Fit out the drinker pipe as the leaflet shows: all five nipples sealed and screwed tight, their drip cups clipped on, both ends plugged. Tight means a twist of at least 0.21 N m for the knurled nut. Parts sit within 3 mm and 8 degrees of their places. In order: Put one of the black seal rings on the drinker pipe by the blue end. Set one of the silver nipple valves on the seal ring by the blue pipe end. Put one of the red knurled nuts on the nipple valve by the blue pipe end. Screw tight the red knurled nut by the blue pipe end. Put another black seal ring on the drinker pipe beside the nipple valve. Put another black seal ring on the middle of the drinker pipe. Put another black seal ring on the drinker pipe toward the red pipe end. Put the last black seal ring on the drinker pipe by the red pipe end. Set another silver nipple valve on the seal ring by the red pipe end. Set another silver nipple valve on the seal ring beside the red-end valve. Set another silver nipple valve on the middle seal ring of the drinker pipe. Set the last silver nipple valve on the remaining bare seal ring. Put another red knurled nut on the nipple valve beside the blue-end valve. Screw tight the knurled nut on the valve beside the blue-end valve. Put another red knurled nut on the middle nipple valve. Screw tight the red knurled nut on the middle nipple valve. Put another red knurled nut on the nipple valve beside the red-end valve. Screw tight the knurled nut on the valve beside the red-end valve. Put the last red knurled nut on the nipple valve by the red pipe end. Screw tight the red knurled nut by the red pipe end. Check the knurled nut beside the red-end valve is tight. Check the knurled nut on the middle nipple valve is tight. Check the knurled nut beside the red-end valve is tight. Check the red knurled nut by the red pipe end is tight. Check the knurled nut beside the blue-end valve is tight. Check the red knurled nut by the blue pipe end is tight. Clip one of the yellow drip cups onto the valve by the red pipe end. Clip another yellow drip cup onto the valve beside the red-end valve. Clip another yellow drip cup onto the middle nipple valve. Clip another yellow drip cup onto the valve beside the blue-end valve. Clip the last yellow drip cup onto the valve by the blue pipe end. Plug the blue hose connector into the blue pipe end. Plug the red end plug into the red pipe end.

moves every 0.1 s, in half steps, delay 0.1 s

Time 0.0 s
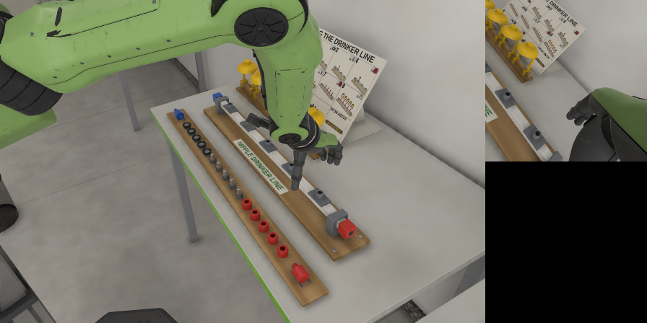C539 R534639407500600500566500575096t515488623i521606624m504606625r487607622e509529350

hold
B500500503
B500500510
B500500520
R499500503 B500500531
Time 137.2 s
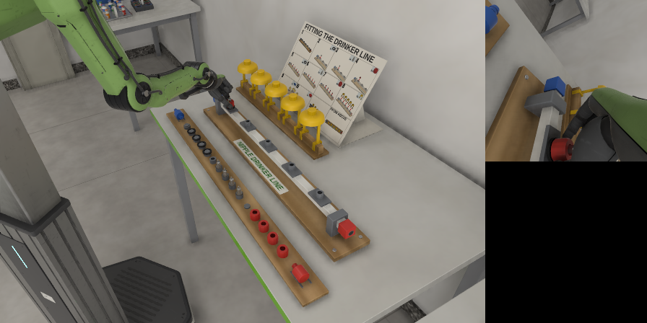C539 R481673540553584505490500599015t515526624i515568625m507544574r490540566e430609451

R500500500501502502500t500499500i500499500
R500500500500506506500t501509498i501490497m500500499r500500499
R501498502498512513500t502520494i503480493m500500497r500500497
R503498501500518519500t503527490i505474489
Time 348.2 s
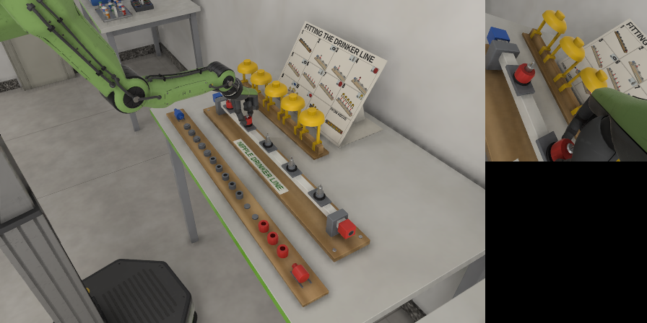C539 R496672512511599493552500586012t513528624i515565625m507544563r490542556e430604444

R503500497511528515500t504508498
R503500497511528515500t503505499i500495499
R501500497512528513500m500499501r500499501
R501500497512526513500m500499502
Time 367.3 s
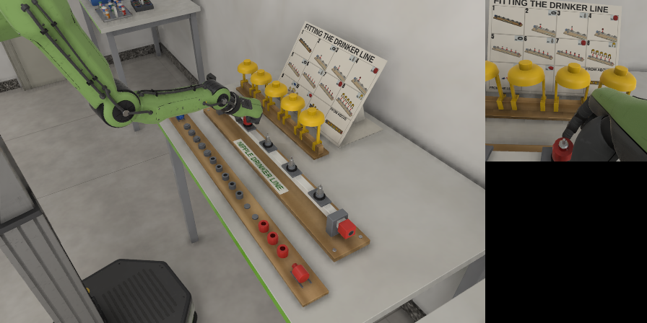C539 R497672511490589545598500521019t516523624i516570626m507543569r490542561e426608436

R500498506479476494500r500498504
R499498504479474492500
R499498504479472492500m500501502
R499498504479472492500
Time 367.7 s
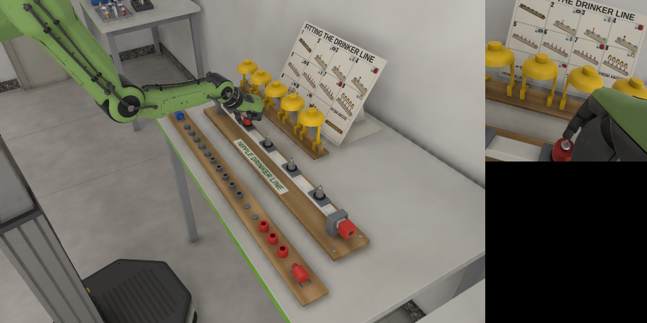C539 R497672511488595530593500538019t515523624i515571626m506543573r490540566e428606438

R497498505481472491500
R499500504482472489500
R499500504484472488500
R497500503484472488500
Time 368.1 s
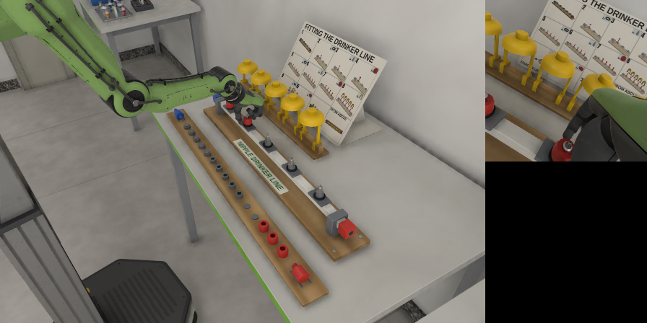C539 R497672511490598514583500555020t515523624i515571626m506544574r490540566e431605441

R497498503484472488500
R497500503486472488500
R497500503485472486500
R496500501487470485500
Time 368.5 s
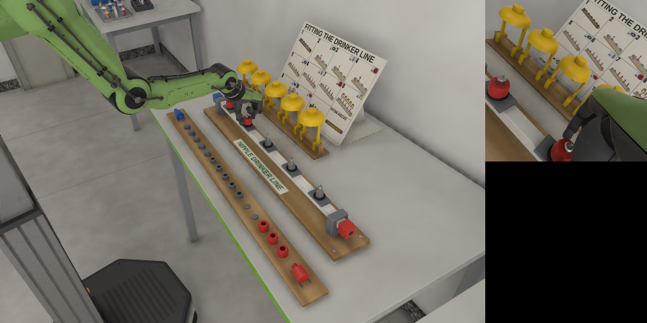C539 R496672512497600502570500571020t515523624i515571626m506544574r490540566e432604443

R497500503487470485500
R497502503489472485500
R497500503489472485500
R496500501490472482500
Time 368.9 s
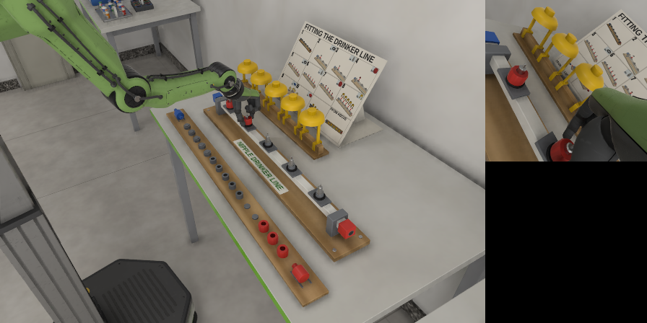C539 R497672512509599494554500584020t515523624i515571626m506544574r490540566e431604444

R496500499490472482500
R495502497490472480500
R496500499492474480500
R494502502494474479500
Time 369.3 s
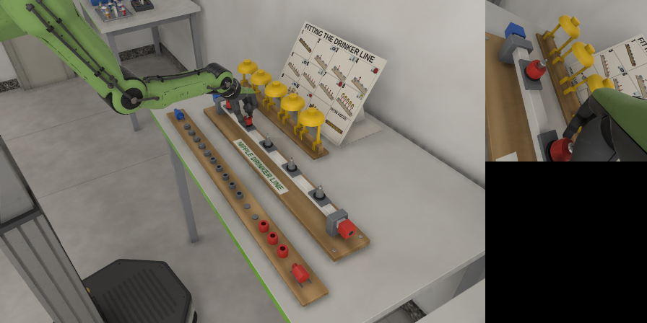C539 R496672511524597490536501593020t515523624i515571626m506544574r490540566e429604444

R494502502493474477500
R496502499495476476500
R496500499495480478500
R497502499497486484500
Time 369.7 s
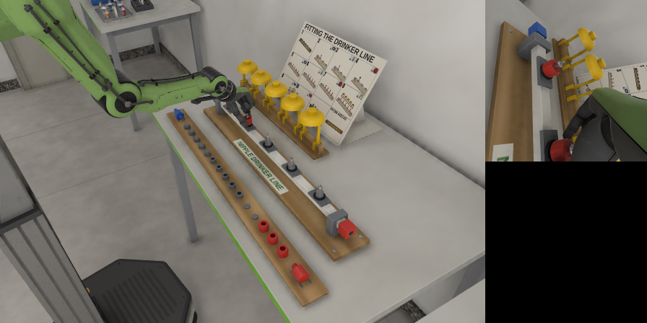C539 R496672511541591491520500598020t515523624i515571626m506544574r490540566e425606443

R500500500
hold
hold
Rt500505500i500494500
hold
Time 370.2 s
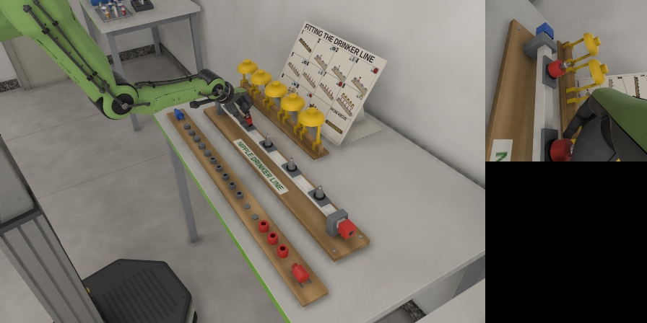C539 R496672511546589492515500599020t515523624i515571626m506544574r490540566e424606442

Rt500505500i500494500
Rt499505500i500494500
Rt500503499i500496499
Rt500508498i501491497m500500498r500501499
Rt501513496i502486495m500500497r500500497
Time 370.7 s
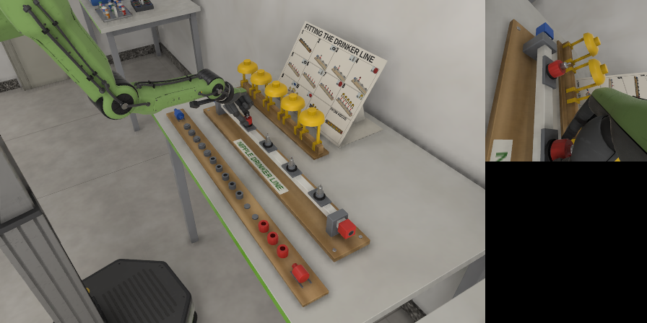C539 R496672511546589492516500599012t515527625i515565626m506544574r490540566e424606442

Rt501514496i502485495m500500497r500500497
R500498500501504504500t501515496m500500497r500500497
R502498499502510512500m500500497r500500497
R503498501503516518500m500500497r500500497
R504496501505520522500m500500497r500500497
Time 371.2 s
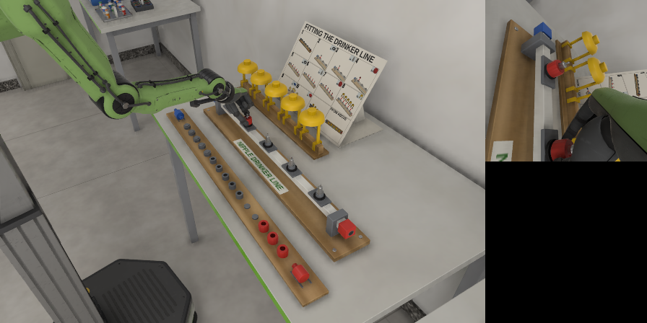C539 R496672511542590492519500598011t515528624i515564625m506544570r490540561e425606442

R504496501506522521500
R504498501506524521500m500500497r500501498
R504498499508524520500
R504498499508526519500t502515496m500500497r500501498
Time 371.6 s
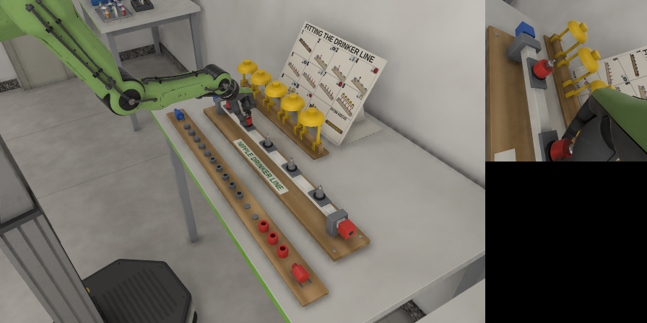C539 R496672512527596490533500594011t515528624i515564625m506544567r490540558e428605444

R504498499508526519500
R504498499510526518500t503515496m500501498r500501499
R502498499510528518500
R501498497511528515500
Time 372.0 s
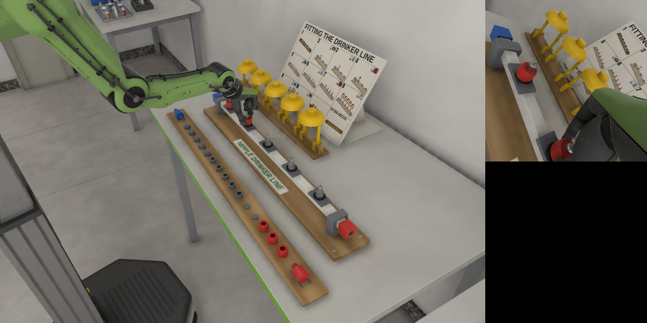C539 R497672512512599493550500587011t514528624i515564625m506545564r490542556e430604444

R501498497511526515500
R501498497510526514500
R501498497512528513500
R501498497512528513500
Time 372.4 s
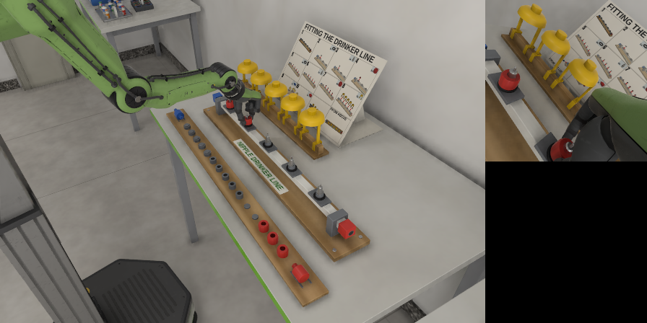C539 R497672511500600499565501576012t514528624i515564625m506545563r490542556e432604444

R501498497514528512500
R501500497514528512500
R501500497516528512500
R501500496516526510500
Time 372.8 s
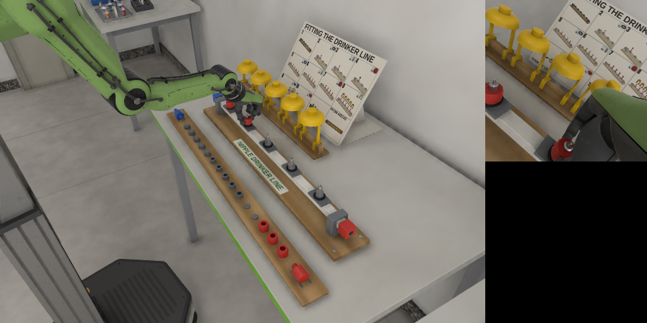C539 R497672511492599510579500561012t514528624i515564625m506545563r490542556e431604442

R501500496516526510500
R501500496518526509500
R499500496518526509500
R499500496519526509500
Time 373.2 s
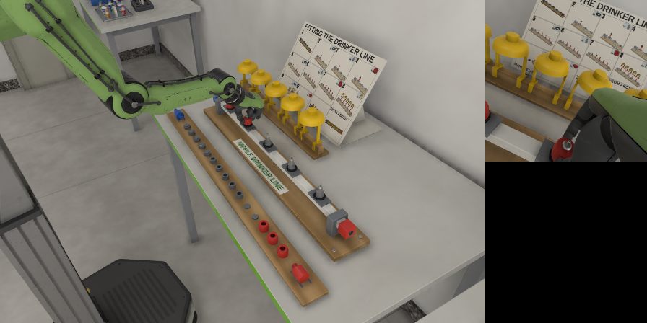C539 R497672511488597523589500545012t514528624i515564625m506545563r490542556e430606440

R499500496519526509500
R499500496521524506500
R499500496520522504500
R499500496518518505500
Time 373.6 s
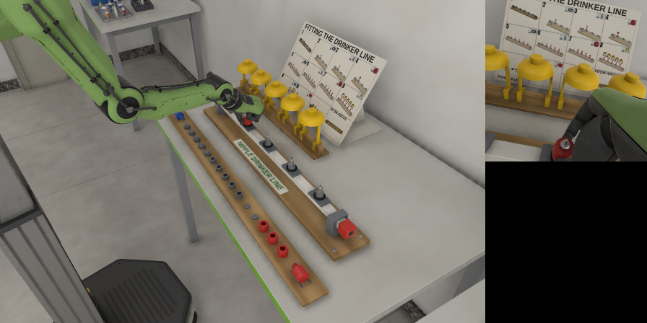C539 R497672511488592538596500529012t514528624i515564625m506545563r490542556e428607437

R499500498511512503500t504515496i502486496r500501499
hold
R500498500502502499500
hold
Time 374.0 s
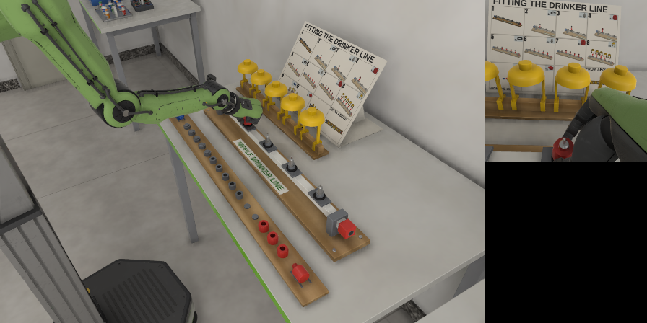C539 R497672511490588547598500520012t515528624i515564625m506545563r490543555e426608436

hold
Rt502508498i501493498
Rt500501500i500501500
Rt500499500i500502500
Rt500497500i500503500
Rt500497500i500503500
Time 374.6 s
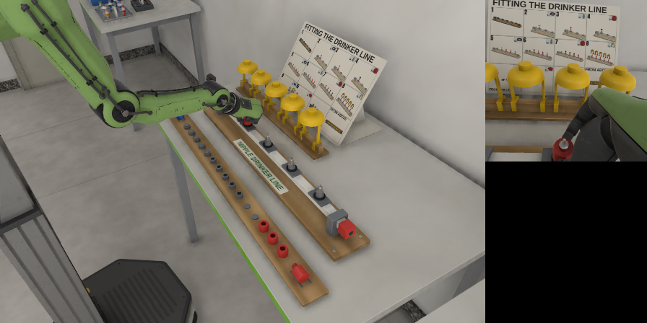C539 R497672511491588547598500519015t514526625i515566625m506545563r490543555e426608436

Rt501496500i500504500m500499503r500499503
Rt501498500m500498506r500499505
Rm500498507r500499506
Rm500500506r500499506
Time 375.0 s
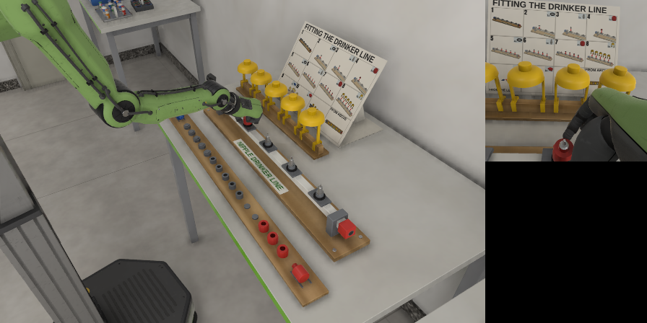C539 R497672511491588548598500519019t515523625i515570625m506544568r490542559e426608436

Rm500500505r500499505
R498500501496496499500m500500502r500499504
R499500503487488498500m500500502
R501498504482480495500
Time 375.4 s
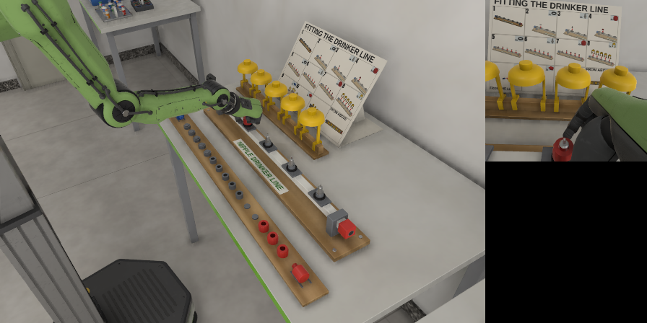C539 R496672511490588546598500521019t515523624i515571625m506543573r490541565e426608436

R502498506479476494500
R499498504477474493500
R499498504479472492500
R499498504481472491500
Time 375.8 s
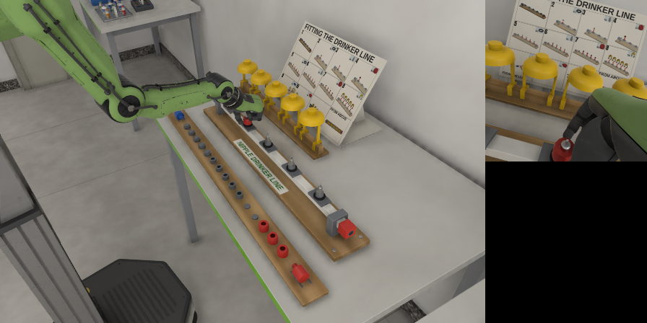C539 R497672511488595529593500538019t515523624i515571625m507543574r490541566e429606438

R499500504481472491500
R499498504482472491500
R499498504482472489500
R497500503484472488500
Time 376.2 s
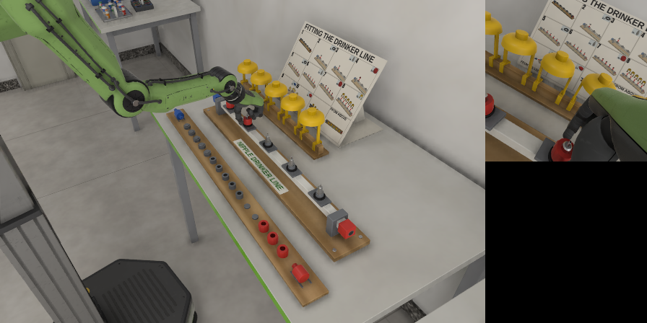C539 R497672511490598514583500555019t515523624i515571625m507543574r490541566e431605441

R497500503486472488500
R497500503486472488500
R499500503485470486500
R497500503487470485500
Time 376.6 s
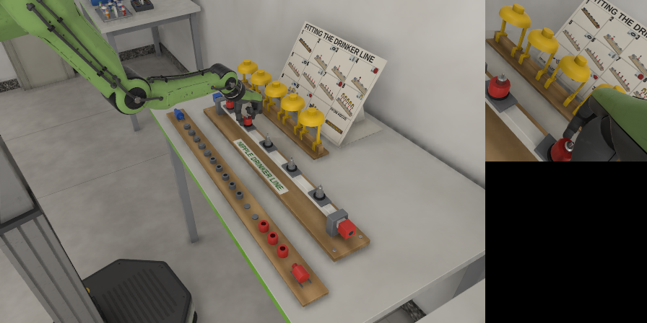C539 R497672511497600502570500571019t515523624i515571625m507543574r490541566e431604443

R497500503487472485500
R496500501489472485500
R496500501488472483500
R494500502490472482500
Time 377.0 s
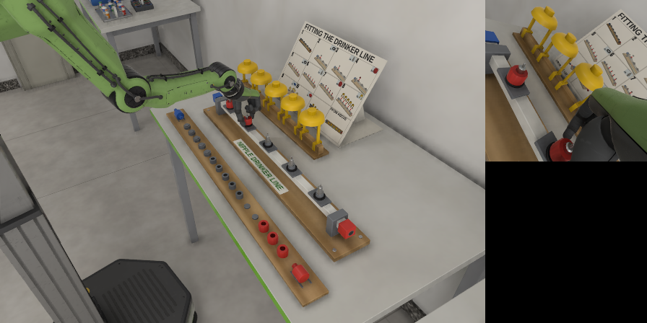C539 R497672511509599494554500584019t515523624i515571625m507543574r490541566e431604444

R496500501490472482500
R496502499490472480500
R496502499492474480500
R496500499494474479500
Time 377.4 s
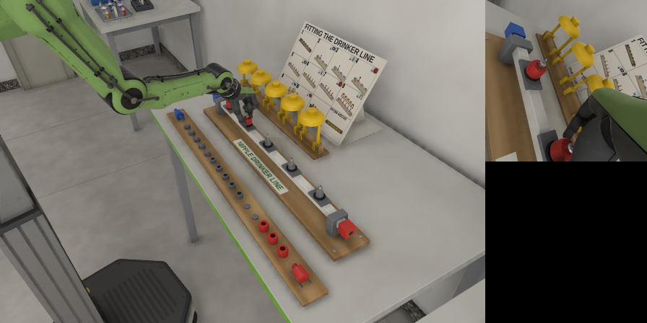C539 R496672511524597490536500593019t515523624i515571625m507543574r490541566e429604444

R496500499493476477500
R496502499495476476500
R494502500495480478500
R496502501497486484500
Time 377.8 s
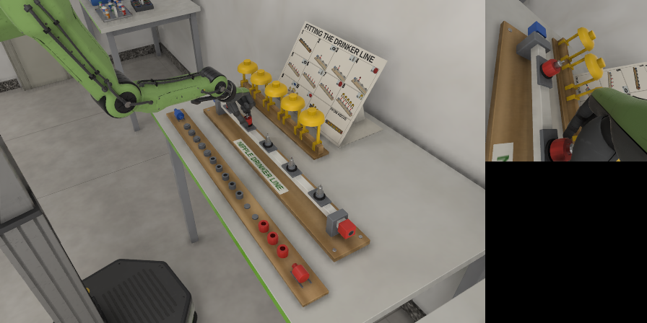C539 R496672511541591491520500598019t515523624i515571625m507543574r490541566e425606443

hold
R500500500
hold
hold
Rt500506500i500495500
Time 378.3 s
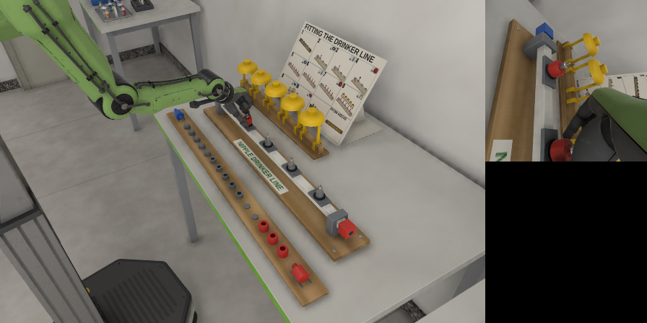C539 R496672511546589493516500599019t515523625i515571625m507543574r490541566e424606442

hold
Rt500505500i500495500
Rt500500499
R500500500501502504500t500506499i500494499
R503500501502508512500t501511497i502489497m500500497r500500497
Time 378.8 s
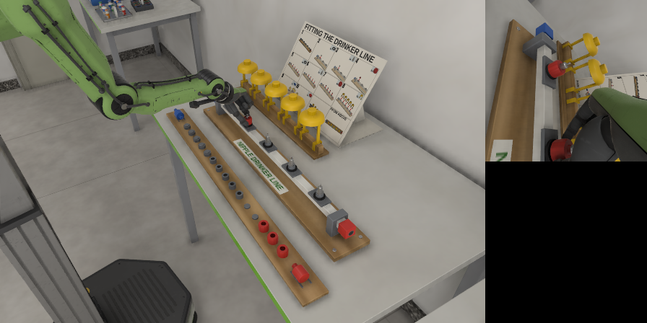C539 R496672511546589493516500599014t515526625i515567626m507543574r490541566e424606442

R504500501503516518500t501516496i502486496
R504498501505520522500i502486496m500500497r500500497
R504498501506522521500i502486496m500500497r500500497
R504498501506524521500m500500497
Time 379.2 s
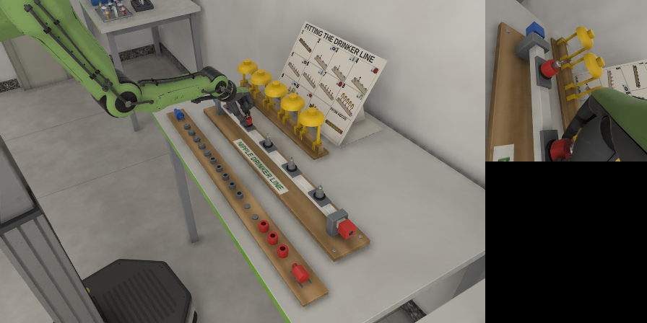C539 R496672511535593491525500597011t515528624i515566625m507543571r490541563e426605443

R504498501506526521500m500500497r500500497
R504498501508526520500
R504498499508526519500t504515496m500500497r500501497
R506498498509526516500
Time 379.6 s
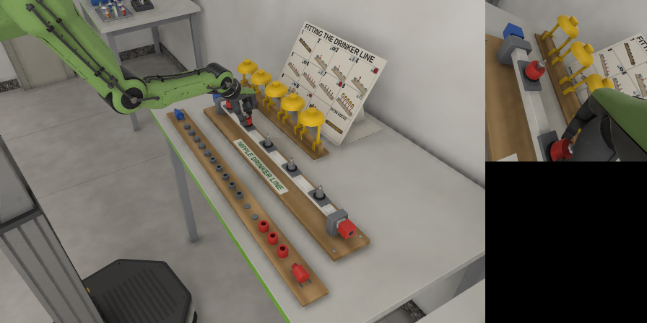C539 R496672512519598491542500591011t513528624i516565625m507543567r490541559e429604444

R506498498509526516500t505515496m500500497r500501498
R503498497511528515500
R503500497511528515500m500501498r500501499
R501500497511528515500
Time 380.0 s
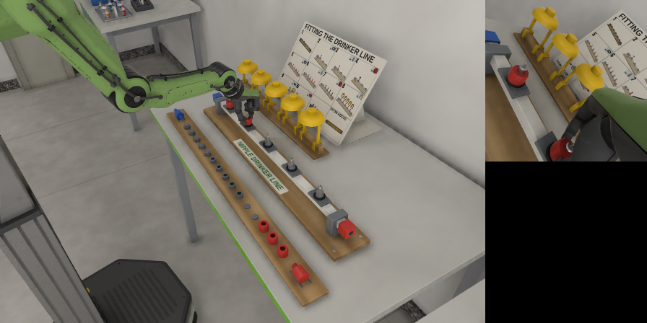C539 R497672511506600495558500582011t514528624i516565625m507544564r490542557e431604444

R501500497512526513500
R501500497512528513500
R501500497514528512500
R501500497514528512500
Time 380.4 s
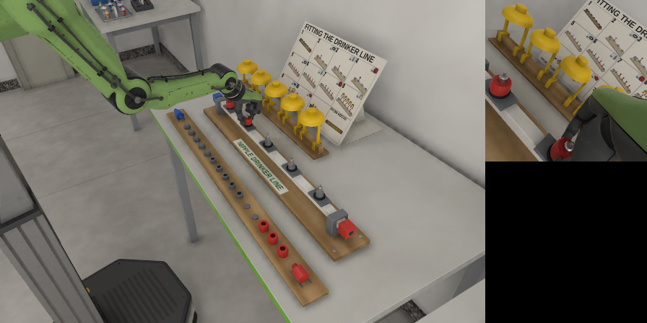C539 R497672511496600504573500569011t515528624i516565625m507544563r490543556e431604443

R501500497514526510500
R501500497516526510500
R501500497516526510500
R501500497518528509500
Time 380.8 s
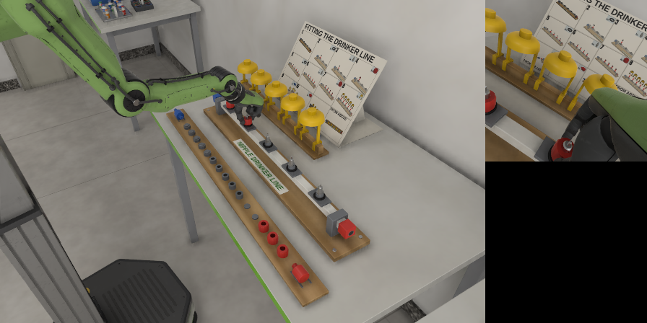C539 R497672511490598516584500554011t515528624i516565625m507544563r490543556e431605441

R501502496518526509500
R501502496519526509500
R499502496519526507500
R499502496521524506500
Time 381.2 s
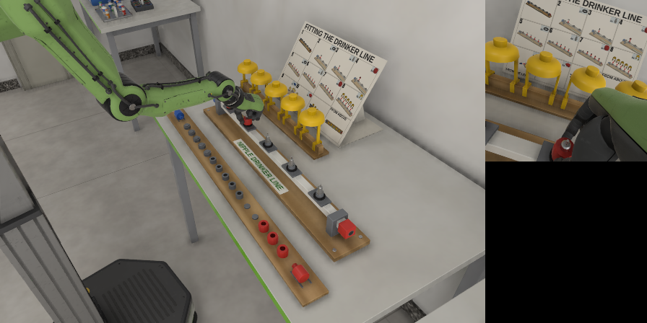C539 R497672511488595530593500537011t515528624i516565625m507544563r490543556e429606439

R501502497521522506500
R501500497518520505500
R499500498511512503500
R500500500506506500500t504514496i501487496m500501500r500501499
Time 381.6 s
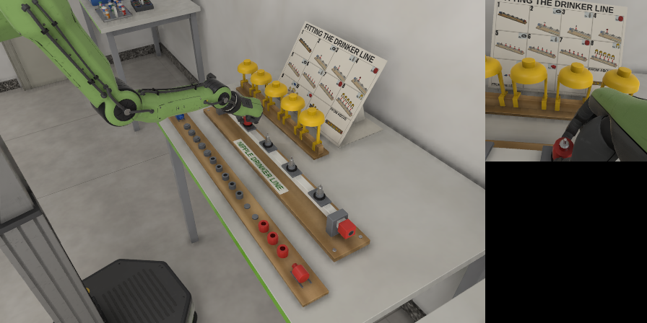C539 R497672511490589545598500522011t515529624i516565625m507544563r490543556e427608436

hold
R500500500500500500500
hold
hold
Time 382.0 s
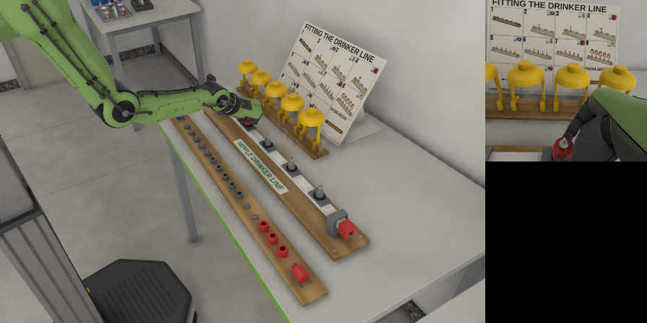C539 R497672511491588547598500519012t515529624i515565625m507545563r490544555e426608436

Rt502507498i501494498
Rt499500500i500500501
Rt500499500i500501500
Rt500498500i500502500
Rt500497500i500504500
Rt500497500i500503500
Rm500499502r500499502
Ri500501500m500498506r500499505
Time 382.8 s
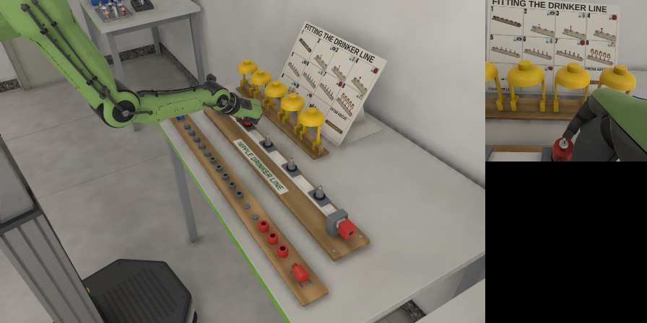C539 R497672511490588547598500519018t515524624i515569626m507545563r490544555e426608436

Rt500499500m500498507r500499505
Ri500501500m500499507r500499505
R501500502496496499500m499500505r500499505
R501498502489488497500m500500502r500499504
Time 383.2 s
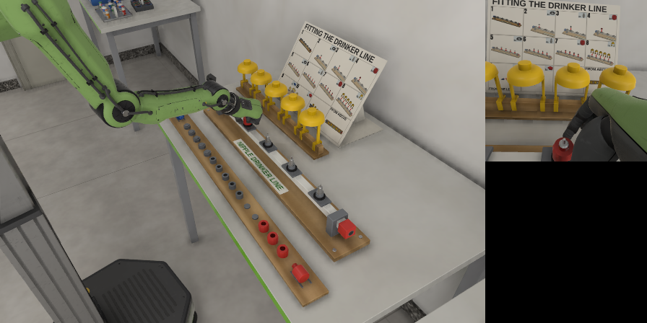C539 R497672511490588547598500519018t515523624i515570626m507543570r490542561e426608436

R501498504482480495500m500500502r500499503
R502498506479476494500m500501502
R500498506477474493500
R499498504479472492500
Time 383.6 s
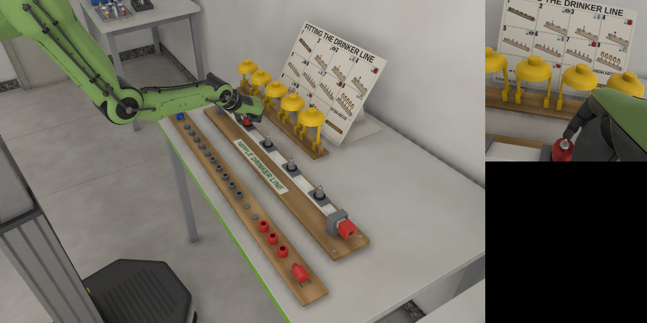C539 R497672511488593536595500531019t515523624i515571625m507543573r490541566e428607438

R499498503481472491500
R497500503481472491500
R497498505482472491500
R499498504482472489500
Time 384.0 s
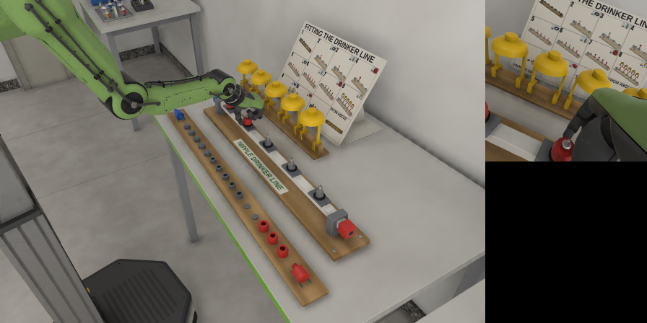C539 R497672511489597520587500549019t515523624i515571625m506544574r490541566e430605440

R499500503484472488500
R497500503484472488500
R497498503486470488500
R497498503487470485500
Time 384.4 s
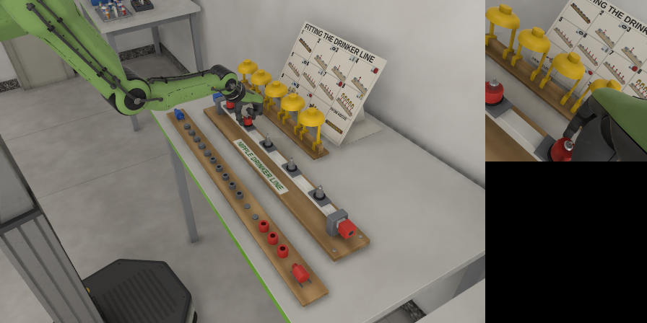C539 R497672511494600506576501565019t515523624i515571625m506544574r490541566e432604443

R497500503487470485500
R495500504487472485500
R497500503489472485500
R496500501488472483500
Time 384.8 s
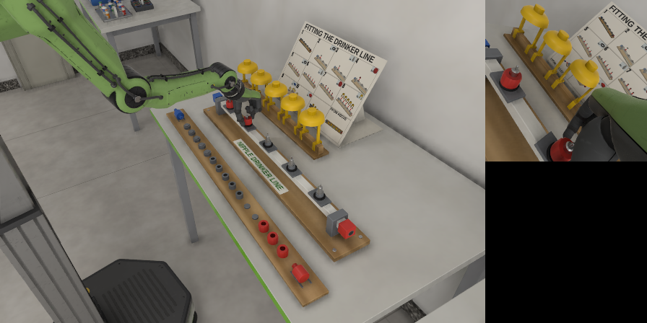C539 R497672511504600496560500580019t515523624i515571625m506544574r490541566e431604444

R496500499488472483500
R496500501490472482500
R496500501492472480500
R496500501492474480500
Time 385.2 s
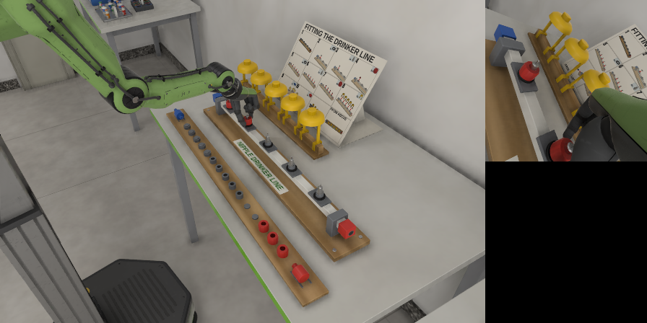C539 R496672511518598491543501590019t515523624i515571625m506544574r490541566e430604444

R496502499494474479500
R496504499493474477500
R494504500495476476500
R496502501495480478500
